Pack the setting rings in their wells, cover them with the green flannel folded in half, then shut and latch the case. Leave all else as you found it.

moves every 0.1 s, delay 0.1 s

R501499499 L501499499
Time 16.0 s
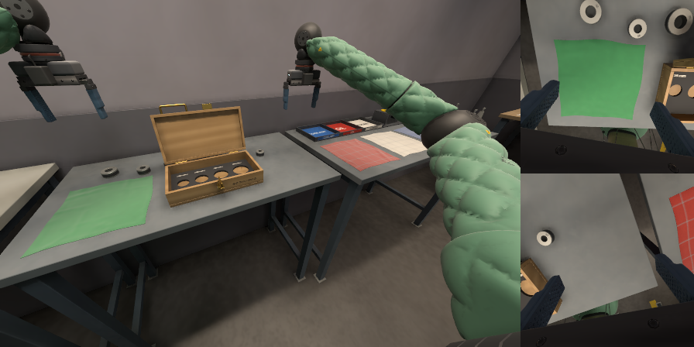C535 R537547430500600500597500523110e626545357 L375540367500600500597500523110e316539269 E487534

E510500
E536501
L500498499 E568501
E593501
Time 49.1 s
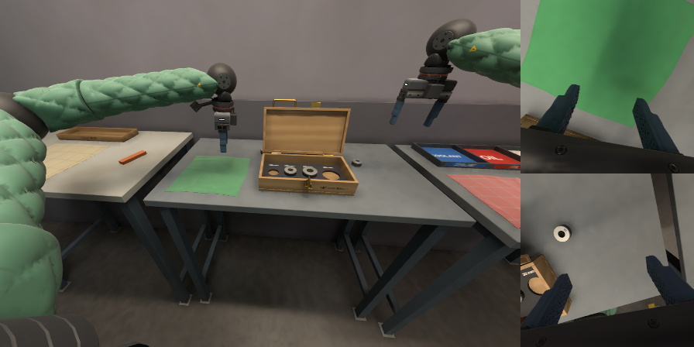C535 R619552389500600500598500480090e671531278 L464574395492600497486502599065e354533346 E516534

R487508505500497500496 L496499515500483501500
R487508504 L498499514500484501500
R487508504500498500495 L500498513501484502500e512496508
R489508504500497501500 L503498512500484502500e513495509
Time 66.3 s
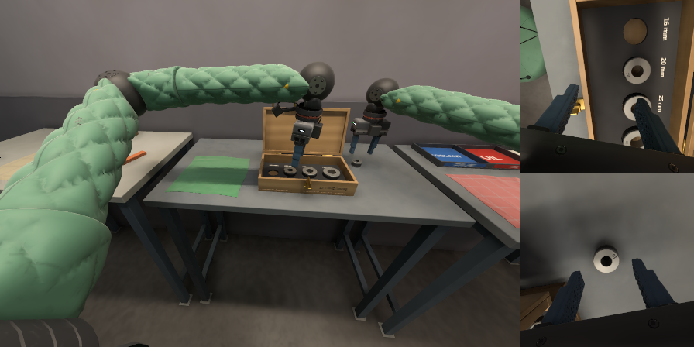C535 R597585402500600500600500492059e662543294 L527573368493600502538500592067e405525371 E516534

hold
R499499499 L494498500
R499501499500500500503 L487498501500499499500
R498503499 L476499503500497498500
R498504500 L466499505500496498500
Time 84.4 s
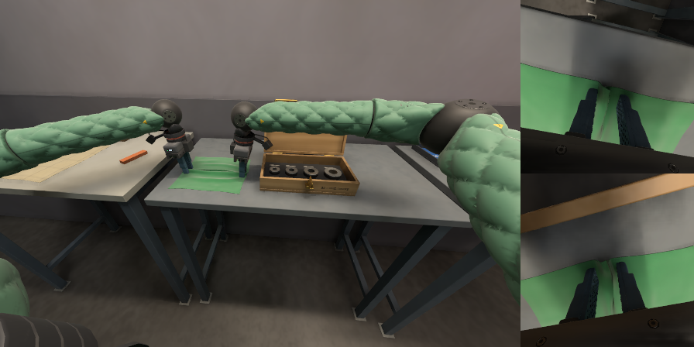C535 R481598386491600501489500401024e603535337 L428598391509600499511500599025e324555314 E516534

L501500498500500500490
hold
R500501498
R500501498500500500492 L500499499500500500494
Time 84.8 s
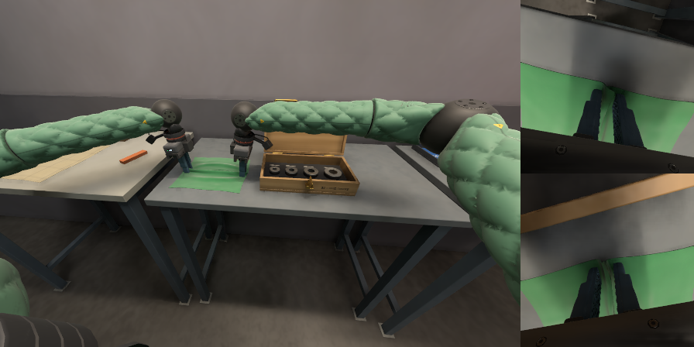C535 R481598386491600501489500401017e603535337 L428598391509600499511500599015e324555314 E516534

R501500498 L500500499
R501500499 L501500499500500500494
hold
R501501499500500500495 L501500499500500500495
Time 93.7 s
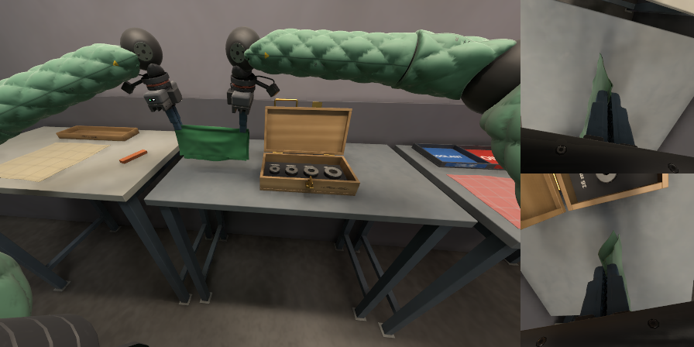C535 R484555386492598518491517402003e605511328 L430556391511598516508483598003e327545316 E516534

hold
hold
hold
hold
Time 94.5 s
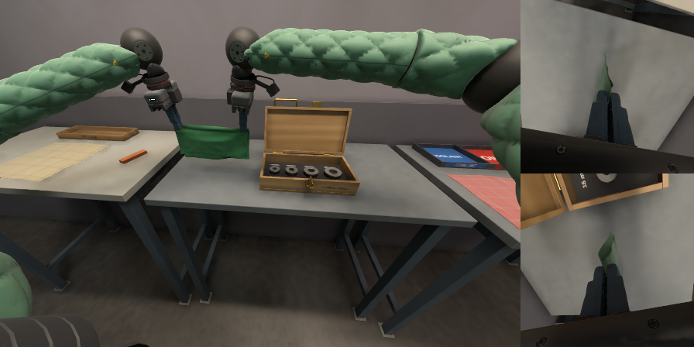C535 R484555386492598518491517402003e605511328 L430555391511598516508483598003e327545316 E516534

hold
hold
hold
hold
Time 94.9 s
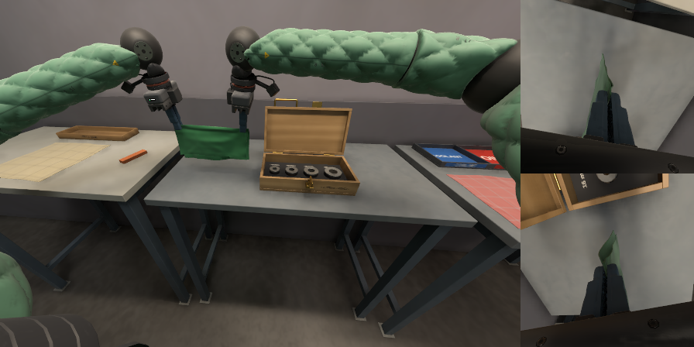C535 R484555386492598518491517402003e605511328 L430555391511598516508483598003e327545316 E516534

hold
hold
hold
hold
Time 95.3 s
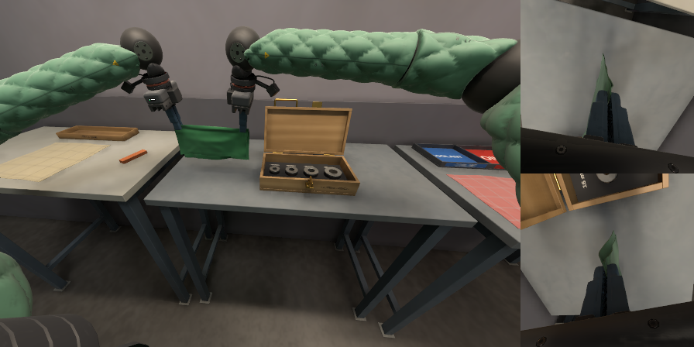C535 R484555386492598518491517402003e605511328 L430555391511598516508483598003e327545316 E516534

hold
hold
hold
R503498499 L502497499
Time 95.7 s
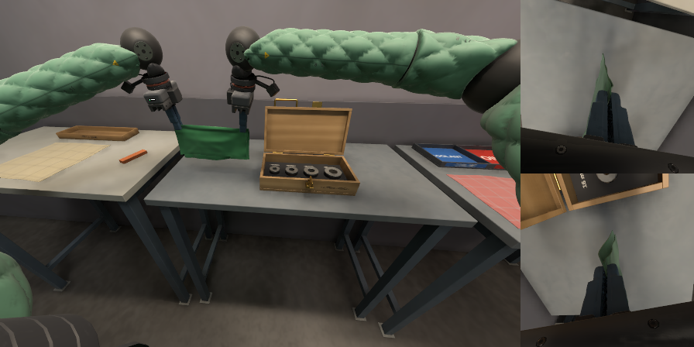C535 R484555386492598518491517402003e605511328 L430555391511598516508483598003e327545316 E516534

R505497499 L504497498501500500500
R508496498 L508496498
R511496498 L511495498
R515495498501500500500 L515494498
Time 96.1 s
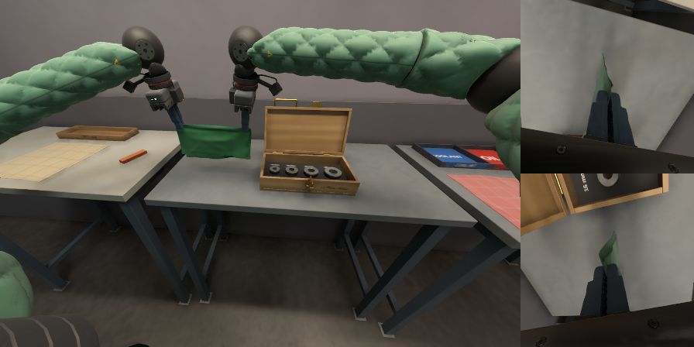C535 R486555386492598518491517402003e607511328 L432555391511598516508483598003e328545317 E516534

R518495498 L518494498
R520494498 L520494498501500500500
R522494498501500499500 L521494498
R523495498 L522495498501500500500
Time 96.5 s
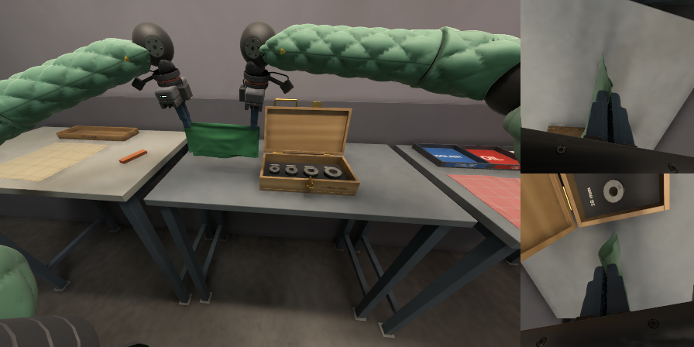C535 R494553386492598519491518402003e613511325 L440553391511598517508482598003e331543322 E516534

R523496498 L522496498
R522498498 L523497498501500500500e513493515
R523498498501500500500 L523498498e513492515
R523499498 L522498497501500500500
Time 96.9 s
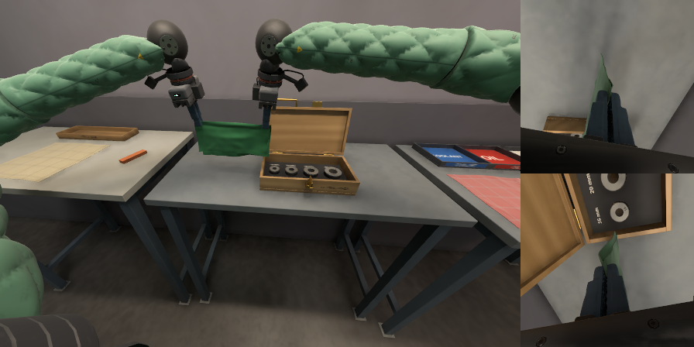C535 R503552386493598520491519402003e620511321 L449552390511598518508481598003e336540328 E516534

R523498498501500500500 L522499497501500500500
R522499497501500500500 L522499498502500500500
R522498498 L522498499
R523498498501500500500 L523498498
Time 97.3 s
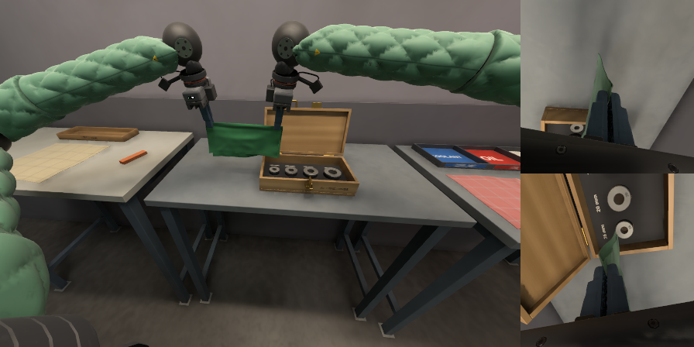C535 R513553385492597521491520402003e628513317 L458553390511597520508479598003e341538334 E516534

R523498498 L523498498501500500500
R523499498502500499500 L523498498e516494515
R523499498 L523498498501500500500e517493514
R522498498501500500500e513505491 L523498498
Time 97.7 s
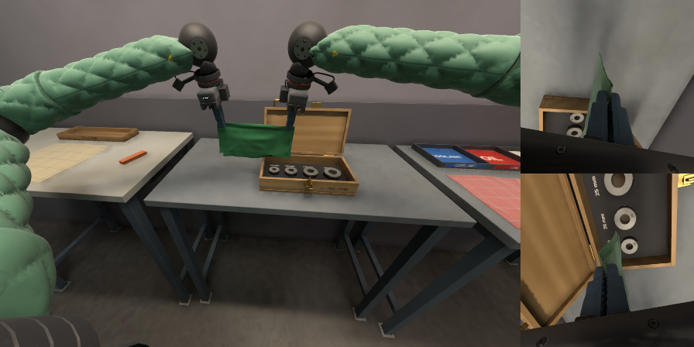C535 R522553385493597523492522403003e635515312 L468553390511597521508479597003e347535340 E516534

R522498498 L523498498501500500500
R523498498501500500500 L523498498502500500500
R523499498 L523499498
R523499498501500500500 L523498499
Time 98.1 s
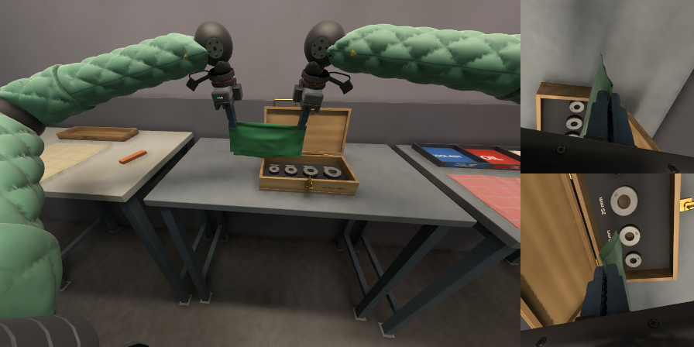C535 R532553385493597524491523403003e642516307 L477552389511597522508477597003e353532345 E516534

R523499499 L523498499
R523499499501500500500 L523499498501500500500
R524499499 L524499499
R525499499501500500500 L524498500501500499500
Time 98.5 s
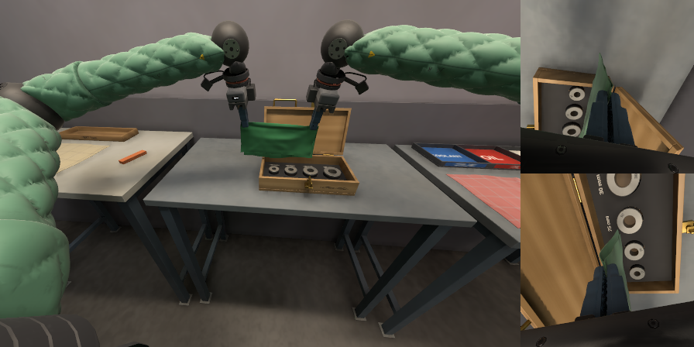C535 R541553385493597525492524403003e648518302 L487552389511597523508476597003e361529351 E516534

R526499499e513506489 L526499500e523494514
R526500500 L526500500501500500500
R526500500501500499500 L527499500
R525501501 L525500501501500500500
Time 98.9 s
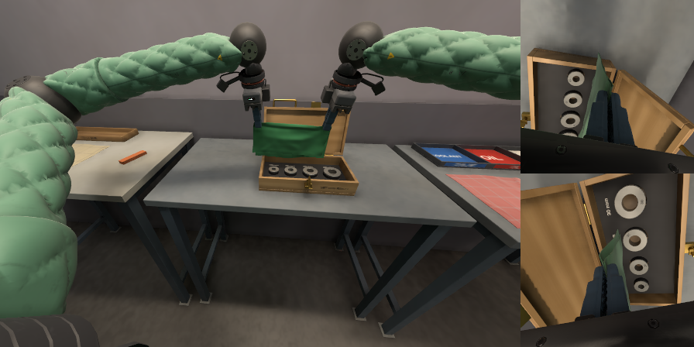C535 R552553385493596525492525403003e654520296 L498553390511596524508475597003e369527356 E516534

R523501501501500500500 L523501501
R519502502 L519502502501500500500
R516503503 L515503503
R511506504 L511506504
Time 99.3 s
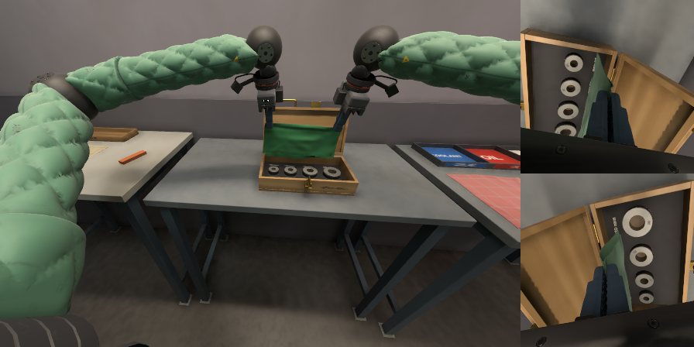C535 R561555386493596526492526404003e659523291 L507554391511596525508474596003e378525361 E516534

R508508506 L508509506
R506512507 L506512507
R505515507 L505515507
R503515506 L503515506
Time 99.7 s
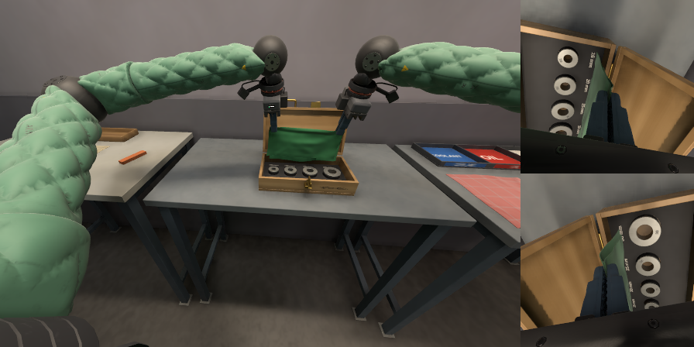C535 R564560389493596526492526404003e660526291 L510559394511596525508474596003e381527363 E516534

R502512505e498507505 L502513504e504507503
R501507503 L501507502
R500503501 L500502501
L500500500
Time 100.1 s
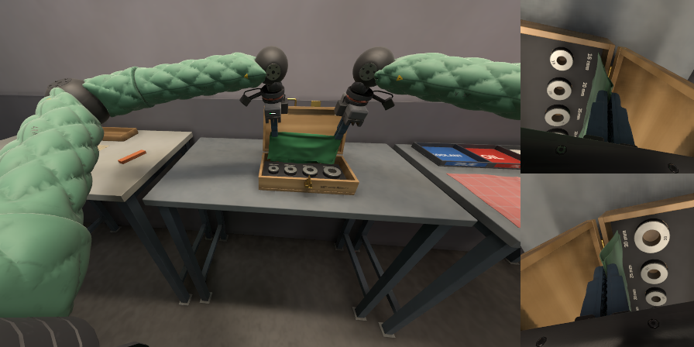C535 R565564391493596526492526404003e660527291 L511564396511596525508474596003e382529363 E516534

hold
L500499499
hold
hold
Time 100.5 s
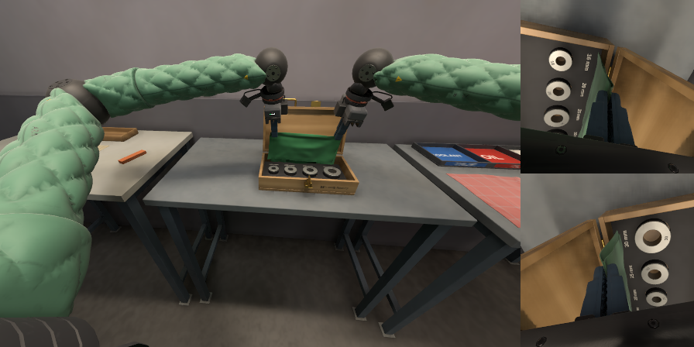C535 R565564392493596526492526404003e660528292 L511564397511596525508474596003e382529364 E516534

hold
hold
hold
hold
hold
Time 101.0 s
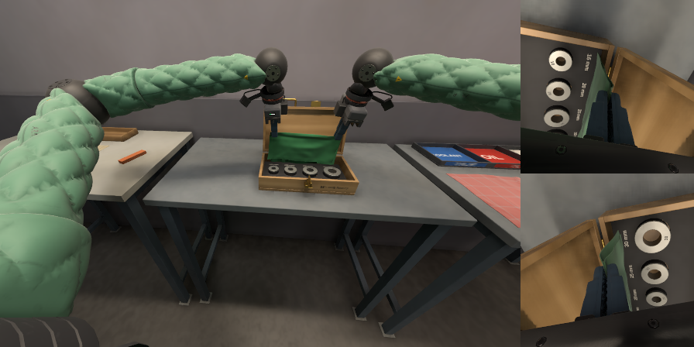C535 R565564392493596526492526404003e660528292 L511564397511596525508474596003e382529364 E516534

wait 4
R501500499 L500500499
R501501499 L500501498
R502503498 L501503498
R502505497 L502504497
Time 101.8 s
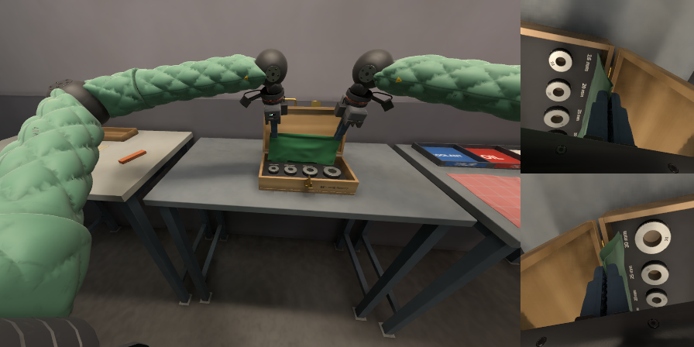C535 R565565392493596526492526404003e661528292 L511565396511596525508474596003e382529364 E516534

R502507495 L502507495
R501509494 L501508494
R500509492 L500509493
R499508491 L500509491
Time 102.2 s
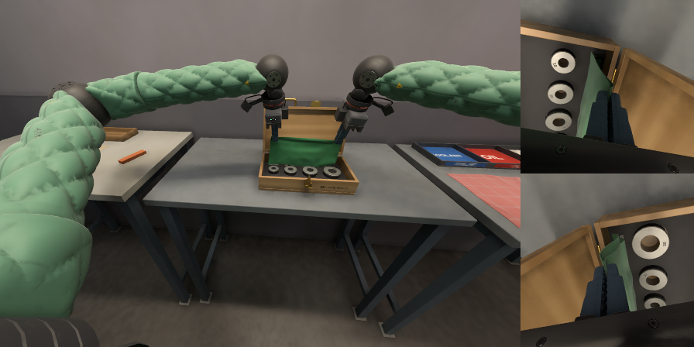C535 R566568390493596526492526404003e662530291 L512568395511596525508474596003e382531364 E516534

R499507490 L499508490
R500507490 L499506490
R499506489 L499505490
R499506489 L499506489
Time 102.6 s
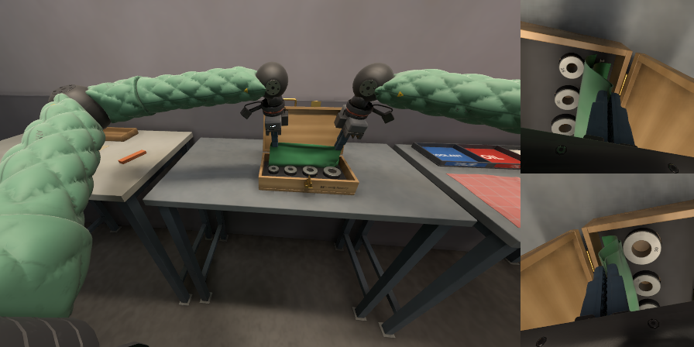C535 R566572387493596526492526404003e664532289 L511572392511596525508474596003e381532364 E516534

R499505489 L499505489
R499506489 L499505489
R499505489 L499505488
R499505489 L499505488
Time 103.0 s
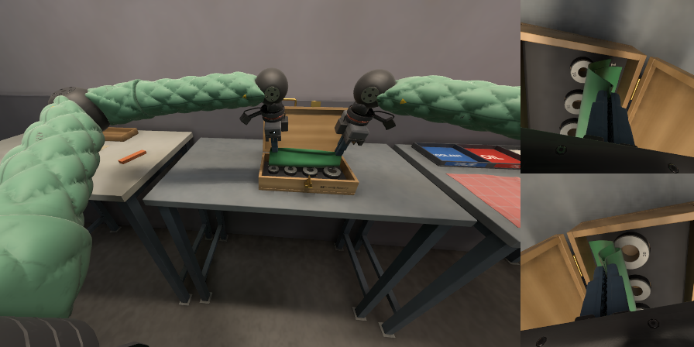C535 R565575382493596527492526404003e665533287 L511575387511596525508474596003e380533364 E516534

R499505488 L499505489e500502501
R500506489 L499506489
R499506489 L499506489
R499506489 L499506489
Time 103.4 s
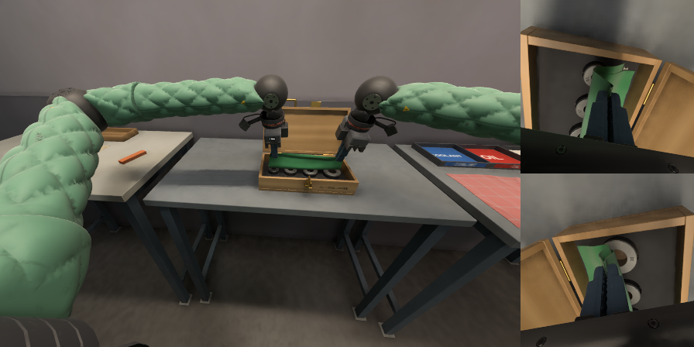C535 R565578378493596526492526404003e667534285 L511578383511596525508474596003e379534364 E516534

R499505489e502502498 L499506489
R499505489 L499506489
R499506489 L499506489
R499507490 L499507489
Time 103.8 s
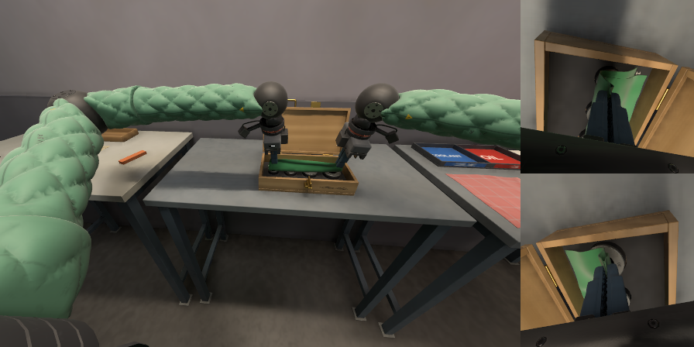C535 R564582374493596526492526404003e668535283 L510581379511596525508474596003e379535364 E516534

R499507490 L499507490
R499507490 L499507490
R499507490 L500507491
R499507490 L500507491
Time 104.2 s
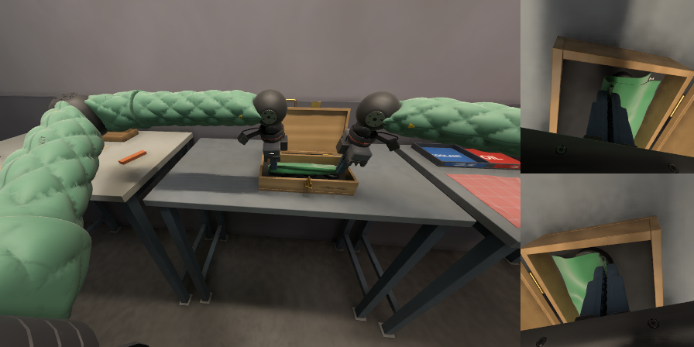C535 R564585370493596526491526404003e670537282 L510585375511596525508474596003e378537364 E516534

R499506492 L499506492
R499505494 L499505494
R500503496 L500503496
R500502497 L500502497
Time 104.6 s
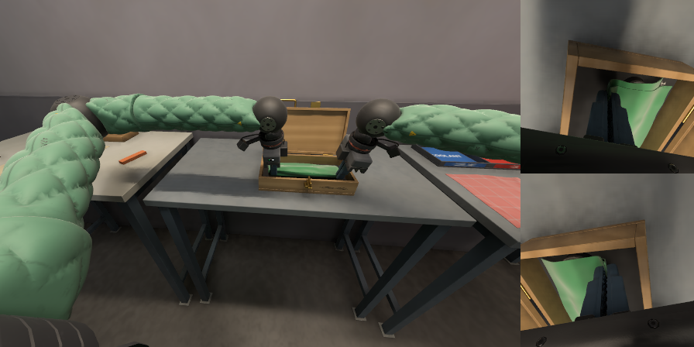C535 R564588367493596526492526404003e671539281 L510588372511596525508474596003e378538364 E516534

hold
hold
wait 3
R499498500
hold
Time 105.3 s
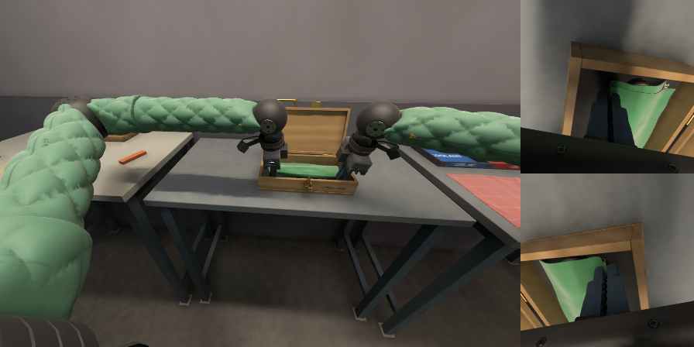C535 R564589366493596526492526404003e671539280 L510589371511596525508474596003e378539364 E516534

hold
hold
R500499499500500500514 L500498499500500500512
R500499499500500500512
hold
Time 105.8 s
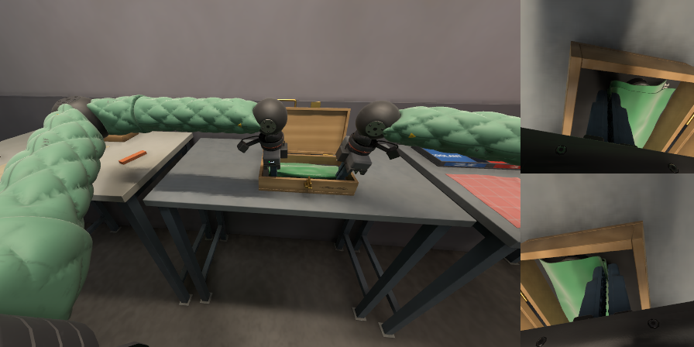C535 R563589366493596526492526404015e671539281 L510589371511596525508474596012e378539364 E516534

hold
R500498500
L500498500
R500498500
R499498500 L500498500
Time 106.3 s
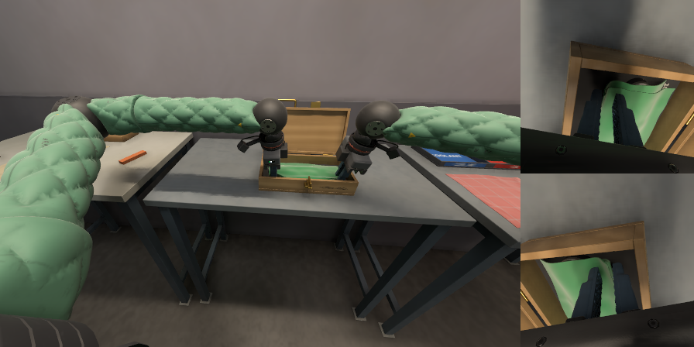C535 R564589367493596526492526404015e671539281 L510589372511596525508474596015e378539364 E516534

hold
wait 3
R500498499 L500498499
R500497499 L500497499
R500494499 L499494499500500500504
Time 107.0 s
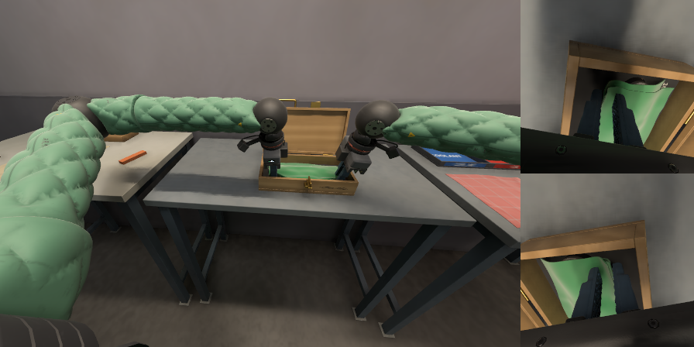C535 R563589367493596526492526404015e671539281 L510588372511596525508474596015e378539364 E516534

R500491499 L499491499
R500488499500500500505 L500488499500500500505
R500485499 L500485499e502494500
R500483499500500500511 L500483499500500500506e502492499
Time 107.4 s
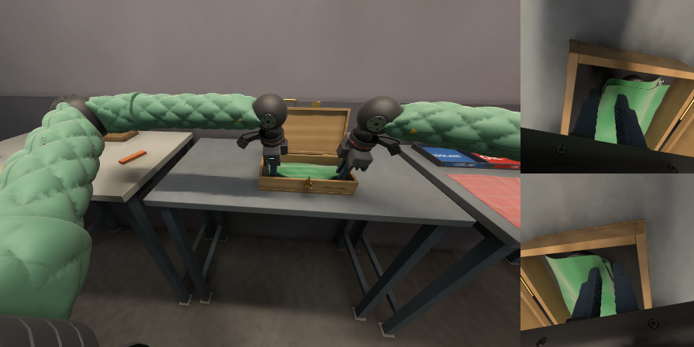C535 R564586367493596526492526404015e671538281 L510585372511596525508475596020e378537364 E516534

R500482499e498492501 L500483499
R500482500501500500506 L500483500500500500506
R499482500 L500482500
R499484501500500500504 L500483500500500500504
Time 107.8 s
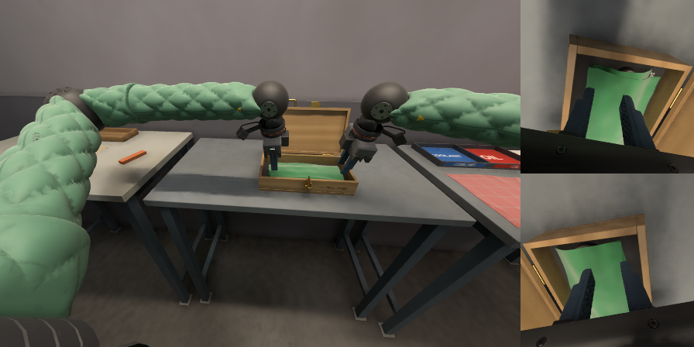C535 R564579367493596527491526404032e670534280 L510579372511596524508475596032e378533363 E516534

R500483502 L500483502
R500483502500500500504 L500483503500500500504
R500483503 L500483503
R500484503 L500484503
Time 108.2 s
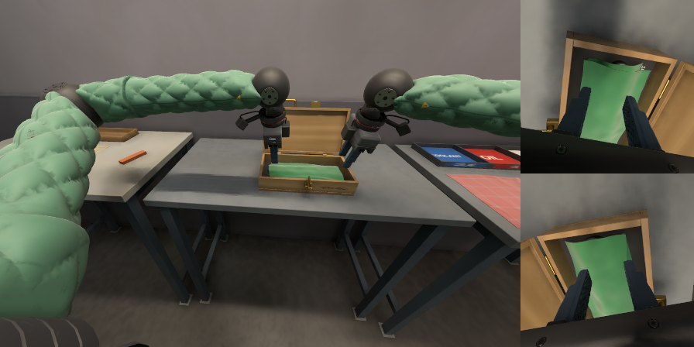C535 R564572368493596527491526404040e669531280 L510572373511596524508475596040e379530363 E516534

R500487502 L499487502
R499491501 L500490501
R500493501 L500493500
R500495500
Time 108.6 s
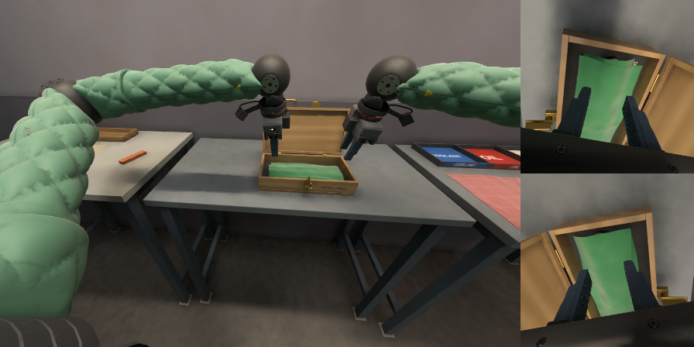C535 R564567369493596527491526404040e669529281 L510567374511596524508475596040e379528362 E516534

L500498499
hold
hold
hold
R502498498 L500494500501500500500
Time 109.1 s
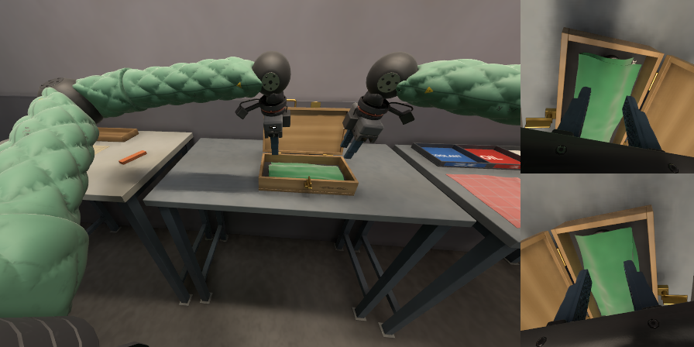C535 R564566370493596527491526404040e668529281 L510566374511596524508475596040e379528362 E516534

R505498497 L501488502501500501500
R510497496 L503479505502499502500
R514497495e506502491 L505473509502499502500
R520496493 L506469511502499503500
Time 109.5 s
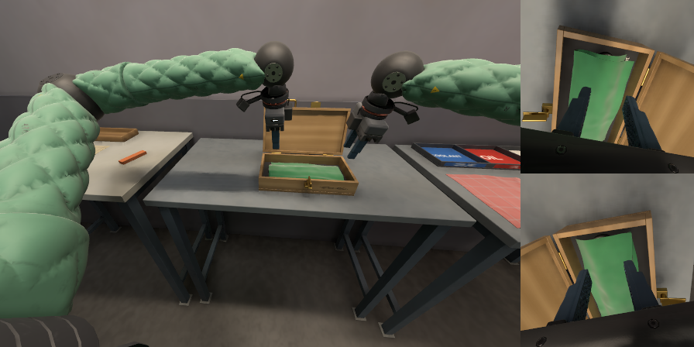C535 R567566369493596527492526404040e670529279 L511560376509596526508473596040e381526362 E516534

R524495491 L505470512502499503500e515484502
R526496491 L505471513503499503500e514485501
R526496491 L504472515503500503500e514488502
R526496491 L504474516502500502500e514490503
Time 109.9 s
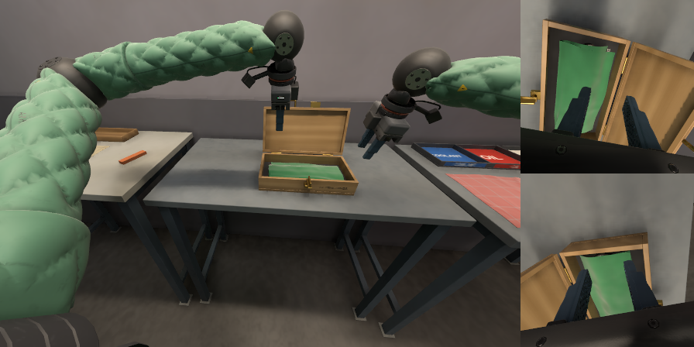C535 R577564366493596527492526404040e674530271 L513548382505595529508470595040e386518363 E516534

R525495491 L504474517e513492503
R525496491 L505474519e514493503
R525496491 L504474521
R525495491 L505477523
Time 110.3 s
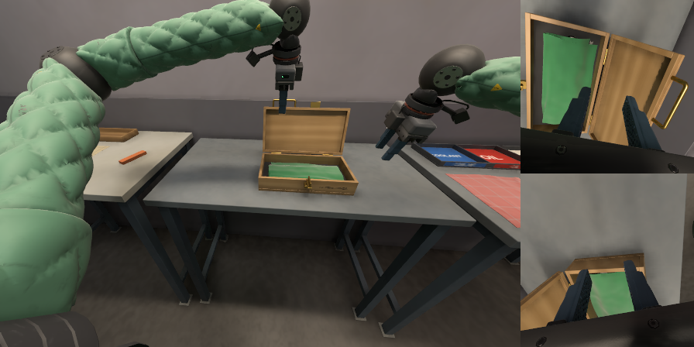C535 R588564362493596527491526404040e679533261 L515537391503595530508470595040e390513363 E516534

R525495491 L506483525501500500500
R525495492 L505490527
R524496492 L504496529
R520496493e504503487 L503499530
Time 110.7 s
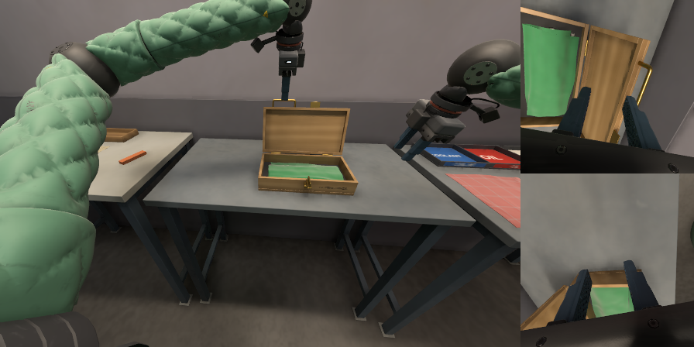C535 R600562359493596527491526404040e683536251 L518531402503595531508469595040e395511364 E516534

R515496494 L502500529
R509496495 L500501522
R505497497 L499501514
R502497498 L499500506
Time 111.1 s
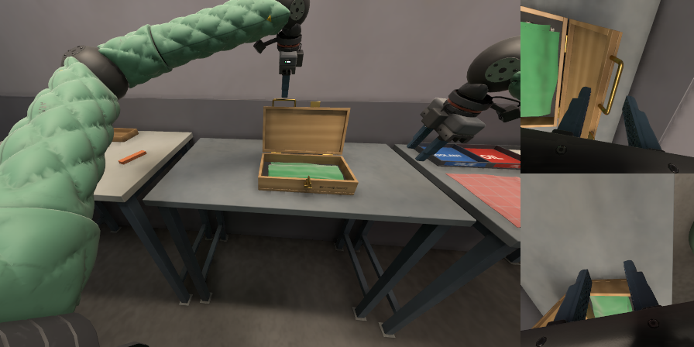C535 R606561356493596527491526404040e685536245 L519532413503595531508469595040e399513366 E516534

hold
R499498499
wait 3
L498499499
R497498499 L497499499
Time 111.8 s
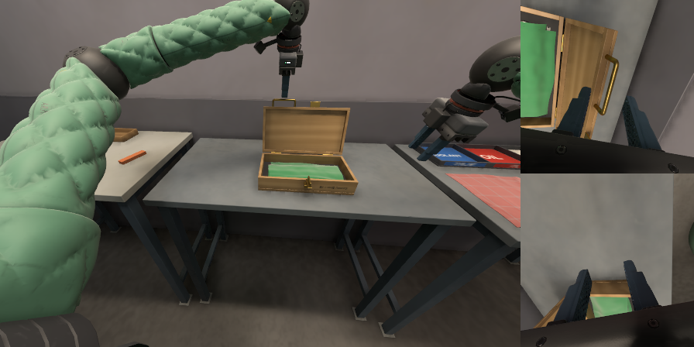C535 R606561356493596527491526404040e685537244 L519532414503595531508469595040e399513366 E516534

hold
hold
hold
L499500500
L499502501500500500497
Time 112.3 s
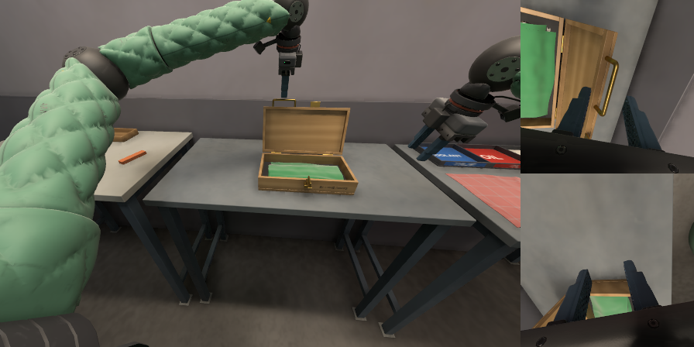C535 R606561356493596527491526404040e685536244 L519532414503595531508469595040e399513366 E516534

R499499500 L499505502e504502502
L499508502
L500509503500500500497
L500509503
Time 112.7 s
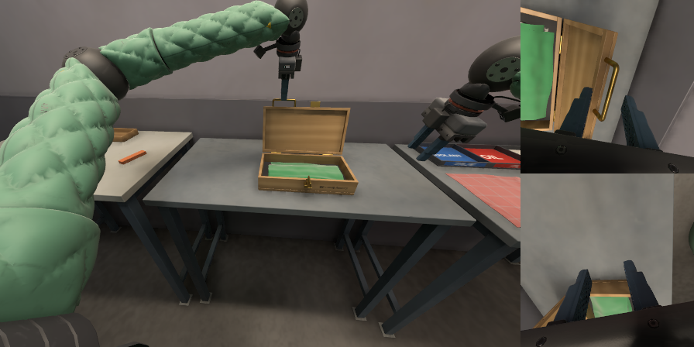C535 R606561356493596527491526404040e685537245 L519535415503595531508469595033e399513366 E516534

R499498499 L500509503500500500497
L499508503
L499506502500499500497
L499503501
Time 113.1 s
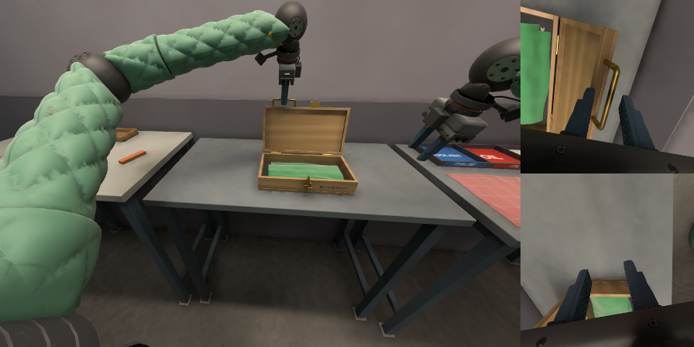C535 R606561356493596527491526404040e685537244 L519539417503595531508469595027e399516367 E516534

hold
hold
L499499499500500500497
hold
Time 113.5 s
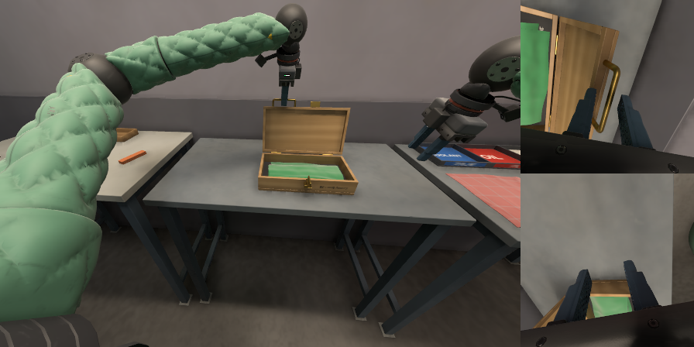C535 R606561356493596527491526404040e685537244 L520540417502595531507469595024e399516367 E516534

L499499499500500499497
hold
L498498499500501500497
hold
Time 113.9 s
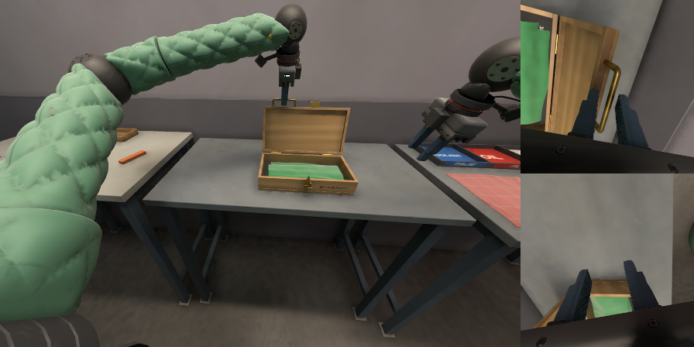C535 R606561356493596527491526404040e685537244 L520540417503595531507469595018e399516367 E516534

L499498499500500500497
L499499499
L499499499500500500497
hold
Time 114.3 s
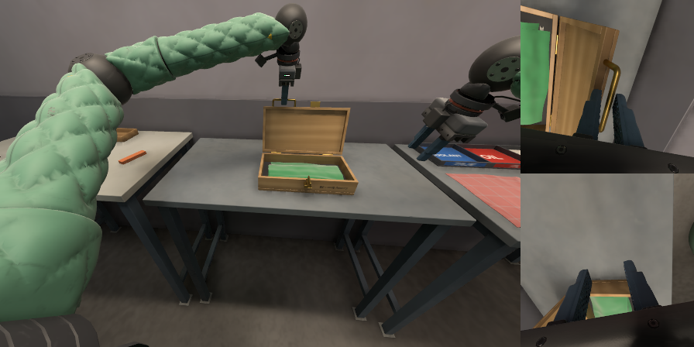C535 R606561356493596527491526404040e685537244 L520540417503595531508469595012e399516367 E516534

L498498499500500500497
hold
L498499499500500500497
hold
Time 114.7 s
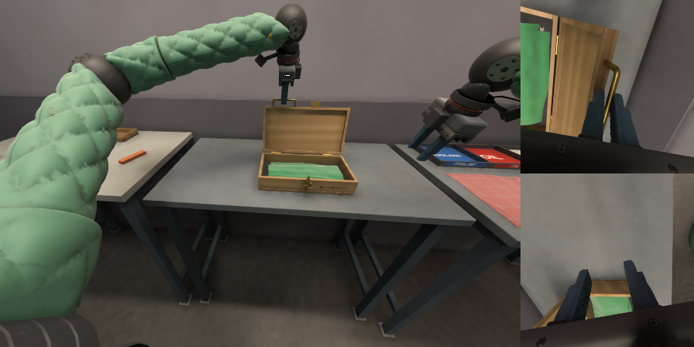C535 R606561356493596527491526404040e685537244 L520540417503595530508469595007e399516367 E516534

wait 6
L499499498
L499499496
L499498493
L498497491
